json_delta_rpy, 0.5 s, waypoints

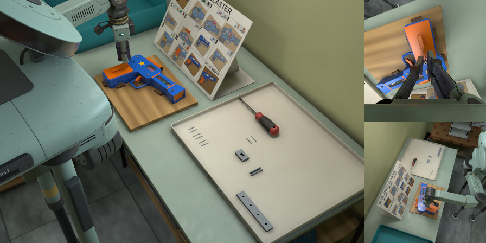R 544 361 105, 0 -1 -100, 42 91 -1, 8. Base. Camera -41 -734 1004, 43 56 -71, 78 -62 -3

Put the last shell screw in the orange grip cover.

{"arm": {"position": {"x": 0.9, "y": 1.6, "z": -8.4}, "rotation": {"roll": 0.2, "pitch": -0.3, "yaw": 0.6}, "grip": 0.00}}
